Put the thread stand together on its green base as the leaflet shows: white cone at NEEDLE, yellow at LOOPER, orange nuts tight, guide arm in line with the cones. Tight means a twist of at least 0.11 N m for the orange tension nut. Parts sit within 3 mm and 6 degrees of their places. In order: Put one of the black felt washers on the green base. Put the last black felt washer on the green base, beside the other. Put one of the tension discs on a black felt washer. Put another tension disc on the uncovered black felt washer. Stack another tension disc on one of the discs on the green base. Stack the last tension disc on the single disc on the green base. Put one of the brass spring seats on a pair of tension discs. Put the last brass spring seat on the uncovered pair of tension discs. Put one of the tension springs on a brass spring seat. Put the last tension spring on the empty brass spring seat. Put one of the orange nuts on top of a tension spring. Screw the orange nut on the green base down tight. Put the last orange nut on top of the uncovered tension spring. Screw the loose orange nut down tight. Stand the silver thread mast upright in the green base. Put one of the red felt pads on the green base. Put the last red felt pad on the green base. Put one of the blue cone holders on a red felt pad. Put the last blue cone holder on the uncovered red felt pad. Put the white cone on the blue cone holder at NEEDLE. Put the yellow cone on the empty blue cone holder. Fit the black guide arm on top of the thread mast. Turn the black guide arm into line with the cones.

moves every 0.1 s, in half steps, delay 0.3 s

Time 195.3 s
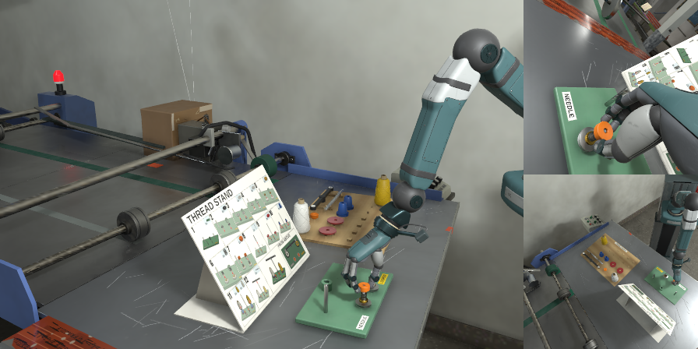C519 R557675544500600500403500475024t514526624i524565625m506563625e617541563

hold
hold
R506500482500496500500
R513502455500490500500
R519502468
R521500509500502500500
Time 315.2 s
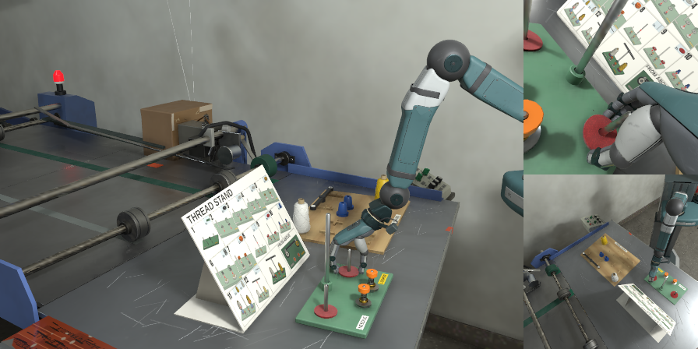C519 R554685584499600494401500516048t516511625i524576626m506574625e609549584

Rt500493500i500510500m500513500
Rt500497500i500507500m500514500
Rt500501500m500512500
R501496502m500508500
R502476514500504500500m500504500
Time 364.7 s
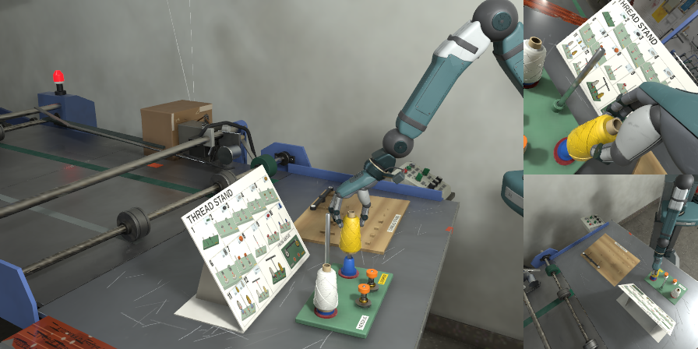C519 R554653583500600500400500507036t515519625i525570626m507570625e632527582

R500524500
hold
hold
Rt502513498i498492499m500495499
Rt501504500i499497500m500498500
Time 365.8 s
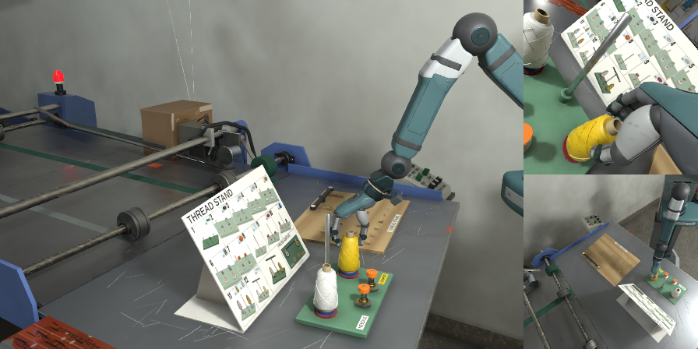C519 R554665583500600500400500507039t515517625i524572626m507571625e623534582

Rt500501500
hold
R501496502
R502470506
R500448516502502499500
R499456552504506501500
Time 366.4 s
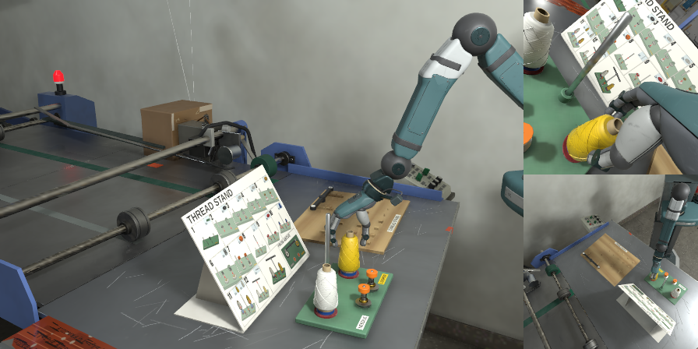C519 R554665583500600500400500507057t515511624i524582625m507583625e622534582

R500482589506510500500
R498504610508514500500
R497514615508514500500
R499516616508512500500
R501516615510512499500
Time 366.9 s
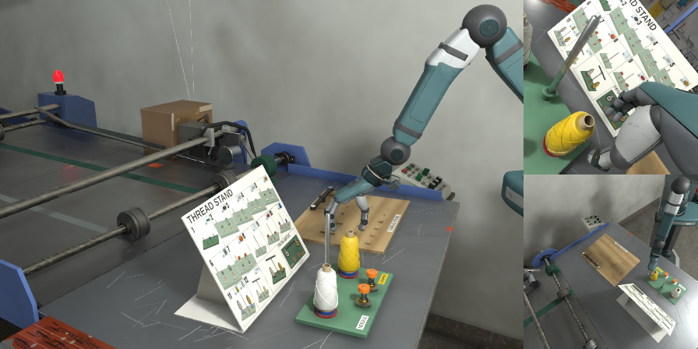C519 R554657593500600503401500511056t515511624i524582625m507583625e628530586

R502518617510512499500
R500518618510512499500
R500518618510510499500
R501518615510510499500
R501518615510510497500
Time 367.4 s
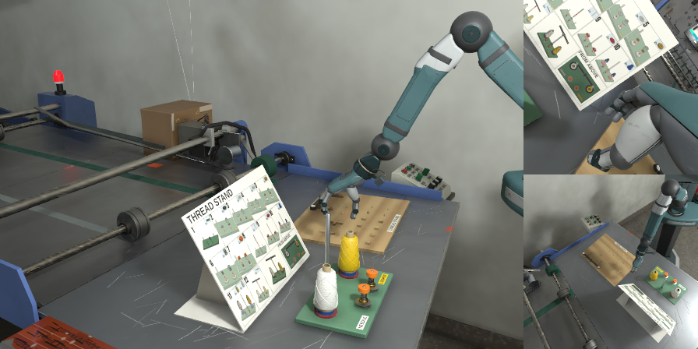C519 R553661622501600510403499522056t515511624i524582625m507583625e625534598

R502518617510508497500
R502518617510508497500
R501518615510508497500
R501518614510506497500
R501518614510506497500
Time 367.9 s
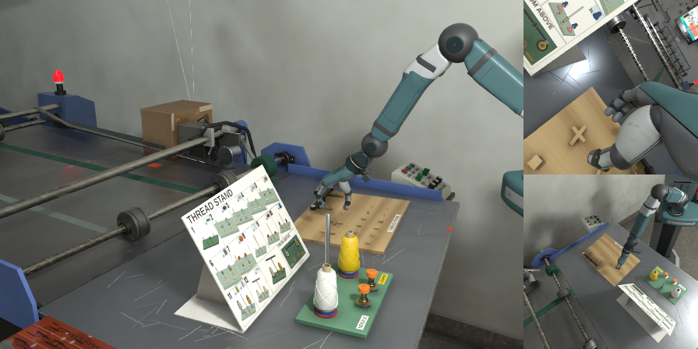C519 R552666652504598517405498531056t515511624i524582625m507583625e623542612

R499516614510504497500
R499516614509504496500
R501518614509504496500
R501518614509504496500
R500518610509502496500
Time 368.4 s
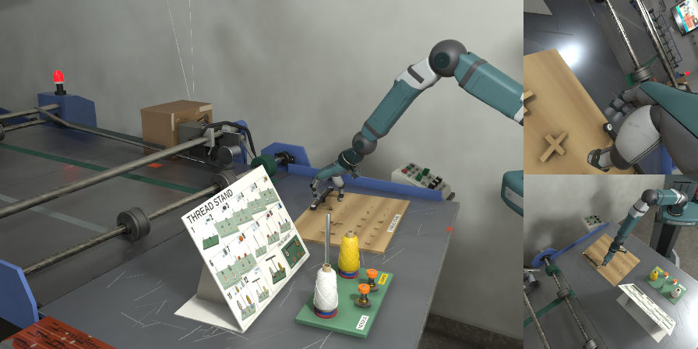C519 R552671681508597524407499536056t515511624i524582625m507583625e622554625

R498516604509502496500
R498514587
R499510568506500498500
R499504537
R501500512
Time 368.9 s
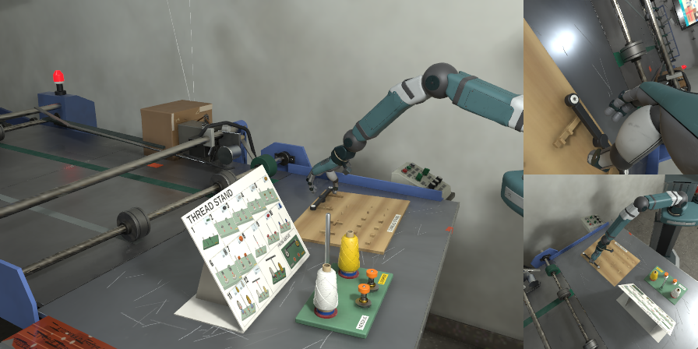C519 R552675710513595530407500538056t515511624i524582625m507583625e622571637

R500500500
hold
hold
Rt500498500i498503501m499495499
Rt500491501i496511502m498479489
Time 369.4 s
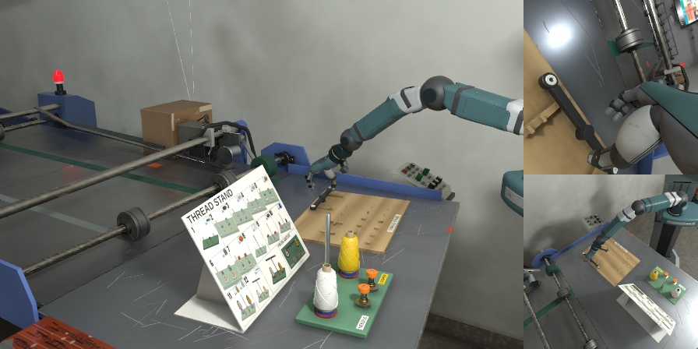C519 R552677720514594532408500538056t515511624i524582625m507583625e623579640

R500500500500500500500t500482500i494517500m498466471
R500500500t500480499i494516499m500467455
Rt500485498i494513497m501482461
Ri498507498m501494481
Ri498503499m501498493
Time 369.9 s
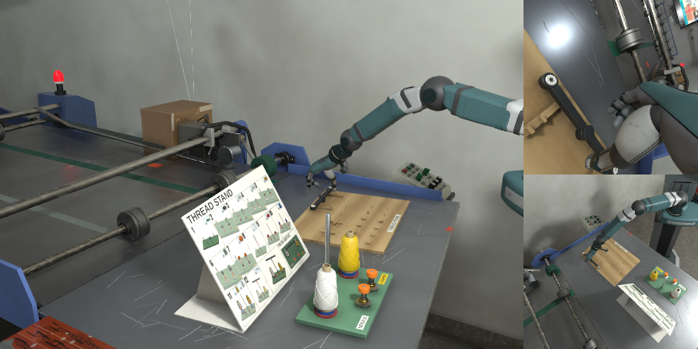C519 R551677720514594532408500538060t515503625i521593627m505562614e623579640

Rm500500497
Rt500505501i499491501
R500506500t500511502i499488502
R500514500t500514501i500487501
R500520500t500513500i500488500
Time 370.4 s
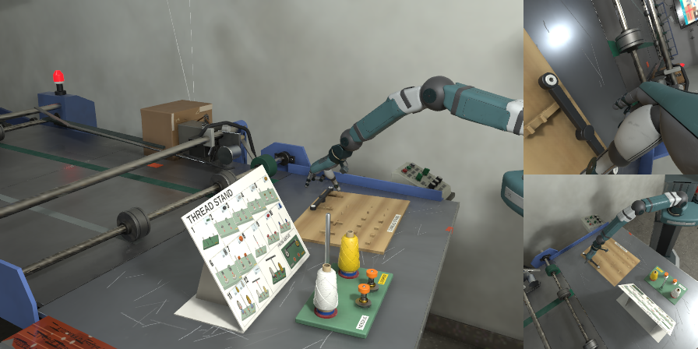C519 R551677720514594532408500538071t515488623i516606624m506543576e623579640

R498520501t500510500i500489500
R498520501t500511500i500488500
R499518498t500512500i500488500
R500518500t500511500i500488500
R500518500t500509500i500495500
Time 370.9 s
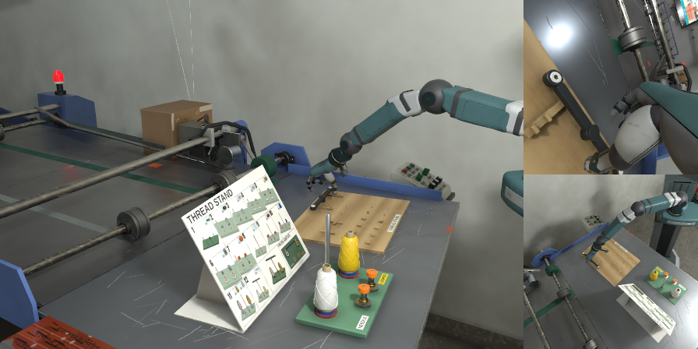C519 R551680720514594532408500538046t515505624i515587625m506544574e622582640

R500520500t500499500
R500518500t501504499i501492499m500500499
Rt500503500i500498500m500499500
Rm500499500
Rt500507499i500495499
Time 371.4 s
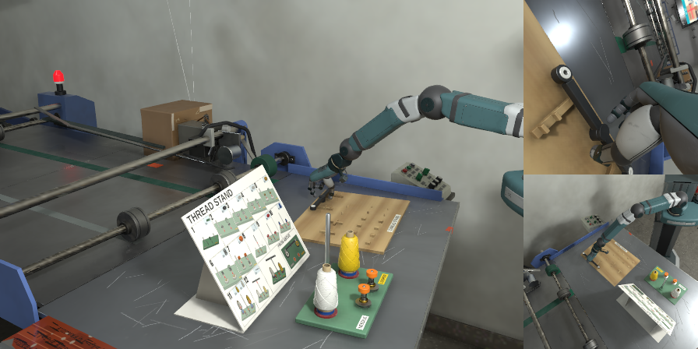C519 R551685720514594532408500538026t515518625i515574626m506544574e622586641

Rt500501500i500501500m500501500
Rt500505500i500496500
Ri500497500
Rt500504500
Rt500505500i500496500
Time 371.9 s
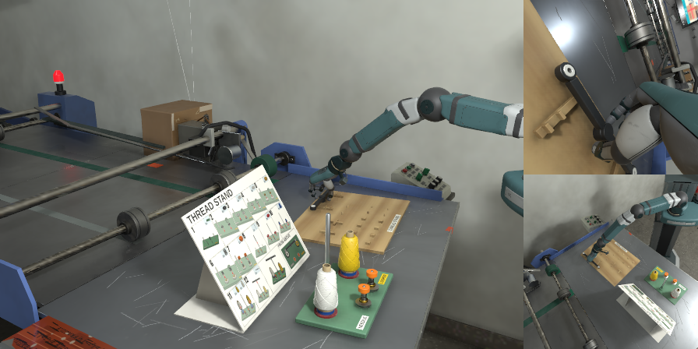C519 R551687720514594532408500538017t515523624i516568625m506543574e622587641

Rt500505500i500497500
Ri500497500
Rt500501500i499500500
Rt500505499i500495499m500500499
Rt501510497i501490497m500500497
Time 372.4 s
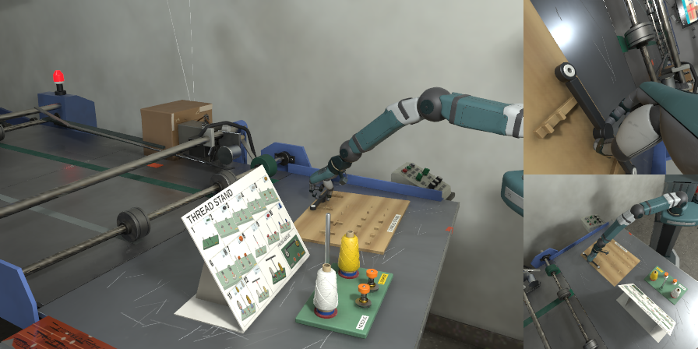C519 R551687720514594532408500538011t515528625i516565625m506544574e622587641

Rt501512496i502487496
Rm500500497
R499496498t501512497i502487497m500500497
R499472496t500510497i501490497m500500497
R499446490t500506499i501494499m500500497
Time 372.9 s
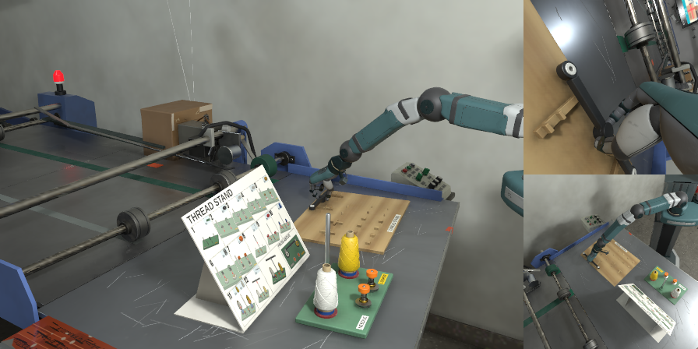C519 R551687720514594532408500538008t516530624i516564625m506544571e622587641

R498424468500496500500m500500497
R495418441500494500500t500505499i501495499m500500497
R491422420500490500500t500506499m500500497
R492434405500488500500t501507498i501492498
R492444397498488499500t501509498i501491498m500501498
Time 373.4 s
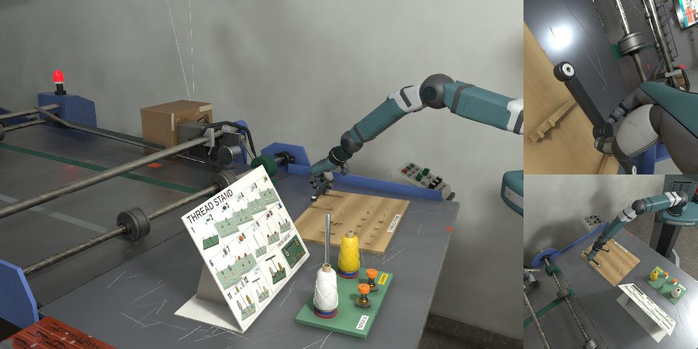C519 R551675715513594533407500536009t515530624i516564625m506544567e622577639

R491452393498488499500t501510497i501490497
R488456391498486499500t501511497i501489496
R488460390499484498500t501512497i502488496m500500499
R489462387499484498500i502488496
R489464387498484501500
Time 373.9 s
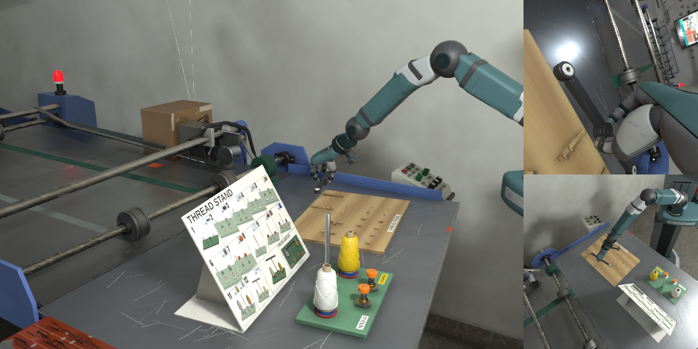C519 R549660690509594534404499526009t515530624i516563625m506545564e624554626

R487464386498484501500
R487464386498482499500
R487464388498482499500
R489464387498482499500
R489464385498480501500
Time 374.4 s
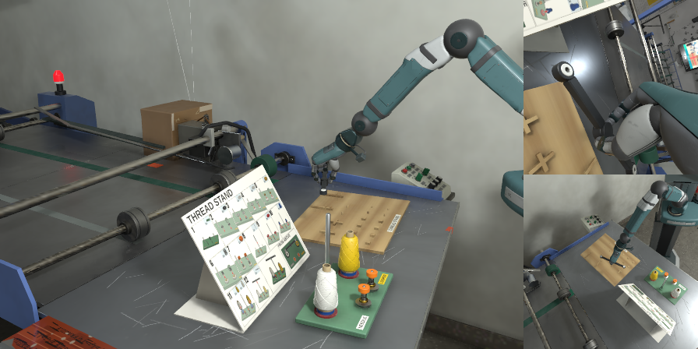C519 R546650662504594535401499512008t515530624i516563625m506545563e627539612

R489464385500480500500
R487464386498480501500
R487464386498480499500
R488464383498478499500
R488464383499478498500
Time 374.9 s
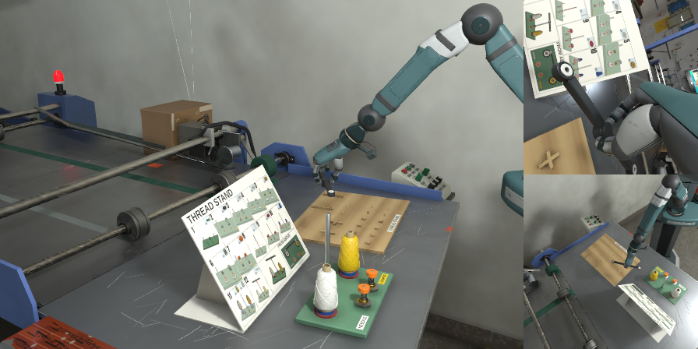C519 R544640634498594535400499495008t515530624i516563625m506545563e632529598

R488464383500478500500
R487464386498478501500
R489464385498478501500
R488462383498478499500
R488462383498478499500
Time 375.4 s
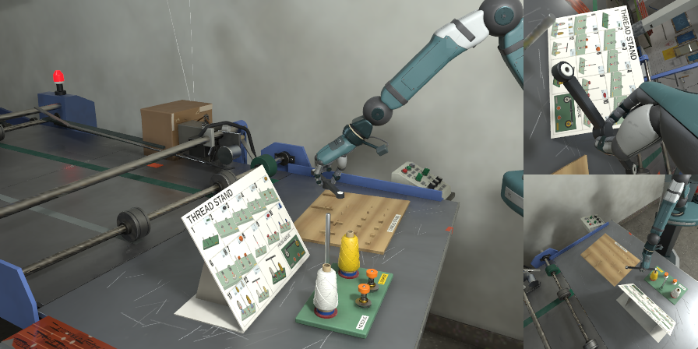C519 R541631605491594534403500475008t515531624i516563625m506545563e638523587

R489464385498478501500
R490472389500478500500
R492482397500480500500
R493504425498486501500
R497522455
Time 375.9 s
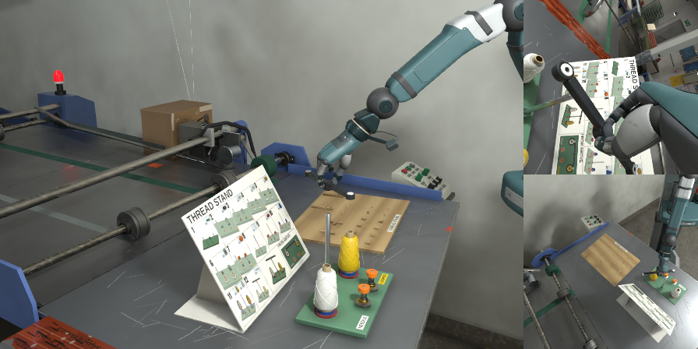C519 R538622577485594531410500457008t515531624i516563625m506545563e643520578

R499522480t501510497i501491497
R500508492500498500500t501506499i501495499
Rt500505499i500496499m500500501
hold
Rm500500502
